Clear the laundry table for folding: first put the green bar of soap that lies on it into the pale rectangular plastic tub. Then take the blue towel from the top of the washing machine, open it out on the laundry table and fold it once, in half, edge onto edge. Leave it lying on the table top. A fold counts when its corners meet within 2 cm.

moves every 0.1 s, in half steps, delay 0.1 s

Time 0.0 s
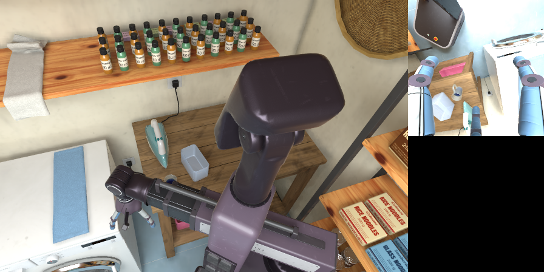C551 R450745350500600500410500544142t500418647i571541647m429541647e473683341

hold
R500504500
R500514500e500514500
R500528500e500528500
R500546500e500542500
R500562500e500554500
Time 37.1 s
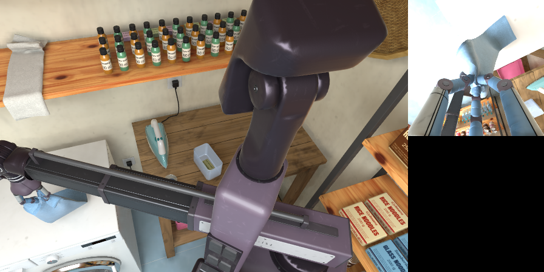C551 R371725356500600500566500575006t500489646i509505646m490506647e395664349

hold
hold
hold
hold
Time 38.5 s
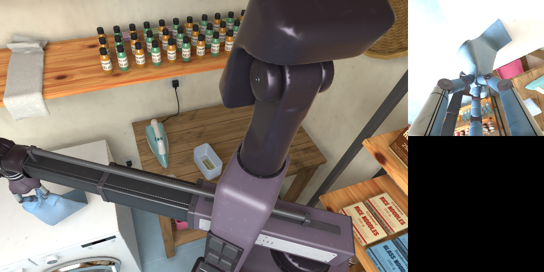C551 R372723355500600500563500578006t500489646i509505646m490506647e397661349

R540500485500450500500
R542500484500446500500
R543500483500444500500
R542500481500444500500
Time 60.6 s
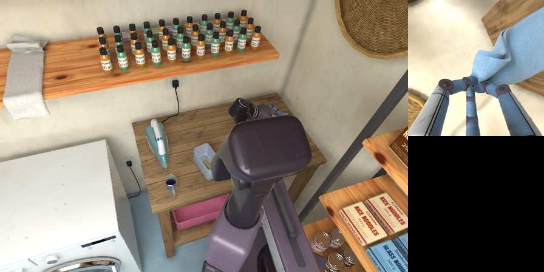C551 R601739472583547529450544574007t500493644i494508639m483496647e554711429

R500572500e501564502
R500572500e501564502
R500570500e501564502
R500572500e501564502
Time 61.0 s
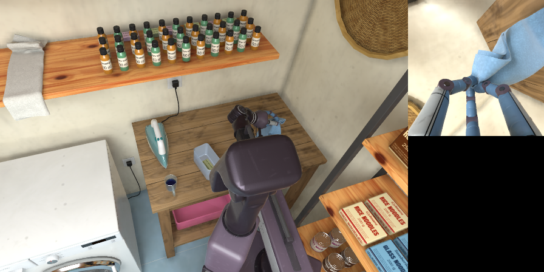C551 R601748472583547529450544574007t500493644i494508639m483496647e554719429

R500572500e501564502
R500572500e501564502
R500570500e501564502
R500570500e501564502
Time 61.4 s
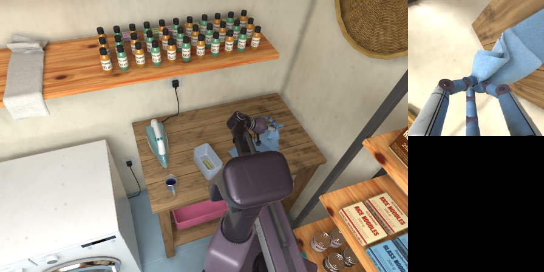C551 R601758472583547529450544574007t500493644i494508639m483496647e554729429

R500570500e501564502
R500566500e498564501
R500558500e497564499
R500544500e497552499
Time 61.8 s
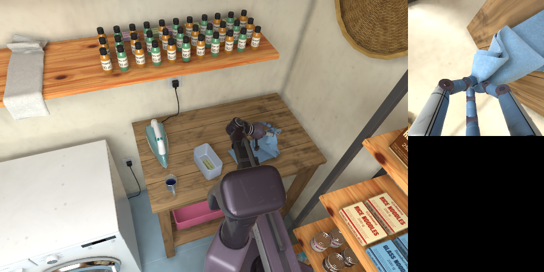C551 R601769472584547529450544574007t500493644i494508639m483496647e554741429

R500528500e498534501
hold
hold
hold
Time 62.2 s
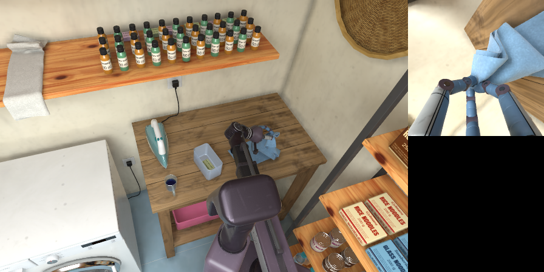C551 R601773472584545529450544575007t500493644i494508639m483496647e554745429

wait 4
R518502506
R538502512
R567504522499500503500
R589506530
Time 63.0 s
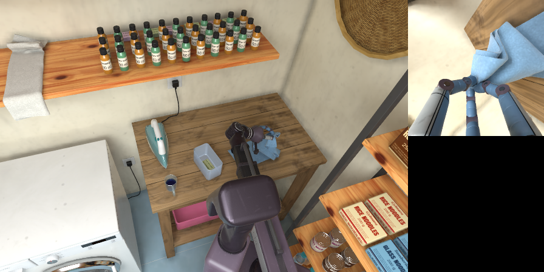C551 R603773473584546529450544575007t500493644i494508639m483496647e556745430

R605508534499500503500
R612510537499500506500
R614514536498500508500
R612520537496500512500
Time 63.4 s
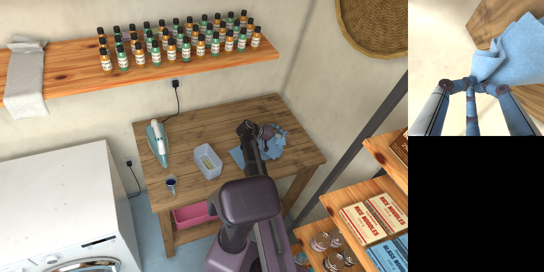C551 R617774477583547529450544574007t500493644i493508639m483496647e568745435

R612532537494500518500
R606542536493500523500
R603554533491500531500
R597564532488500538500m546487461
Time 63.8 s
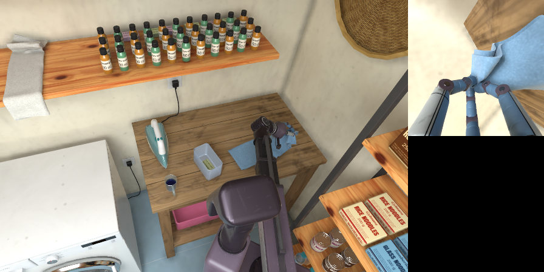C551 R634779483580554527446542573007t500493644i493508639m483496646e584745441

R588570528486500542500
R581572528486500546500
R574568525484500547500
R570566523485500549500i480476474
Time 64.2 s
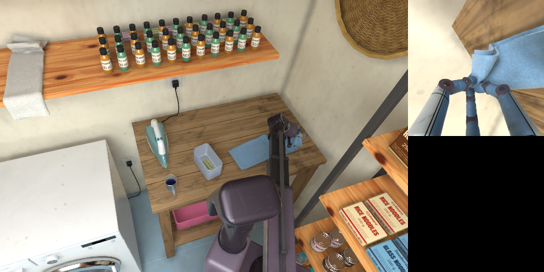C551 R647789488567571523438535570007t500493644i493508639m483496646e602745449

R567560522484500550500
R567556522484500550500
R568548524484500550500
R570542523484500547500
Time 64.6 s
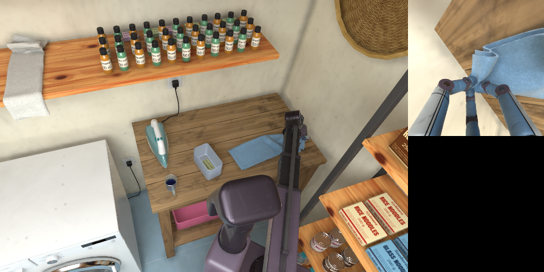C551 R657799491547587516431525568008t500493644i493508639m483495646e621745457

R562532521486500542500
R553522517489500532500
R535512511493500523500
hold
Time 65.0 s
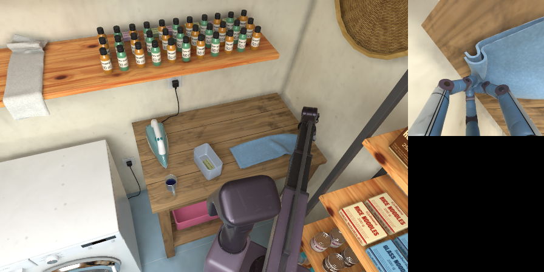C551 R666804494526596509426514566008t500493644i493508639m483495646e640745465

hold
hold
hold
hold
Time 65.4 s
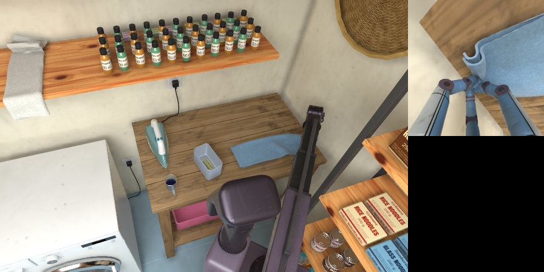C551 R668805495521598508426511566008t500493644i492508639m484495646e646745467

Rt500523483i485480479m540489468
Rt500502495i505493497m519500488
Rt500476502i532508507m491517500
Rt500467503i542514508m480523501
Rt500465503i546515507m477526502
Rt500482501i525509502m484516501
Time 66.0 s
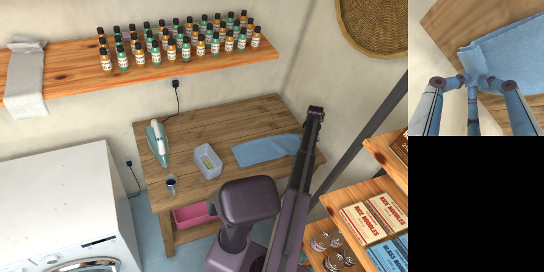C551 R668805495521597508426511566043t500468647i522516646m473511646e646745467

Rt500495500i509503500m495507500
Rt500502500i499499500
hold
Rm501499500
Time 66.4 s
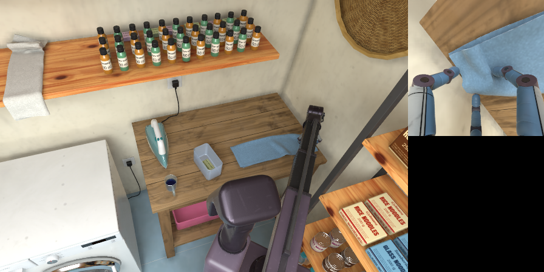C551 R668805495521598508426511566069t500458647i537521647m463521646e646745467

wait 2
R500496500
R500484500e498484501
R500470500e498470501
R500460500e498460501
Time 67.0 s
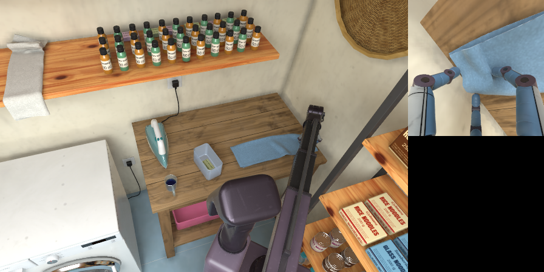C551 R668804495521598508426511566067t500458647i536521647m464521646e646745467

R500464500e498464501
R500476500
hold
hold
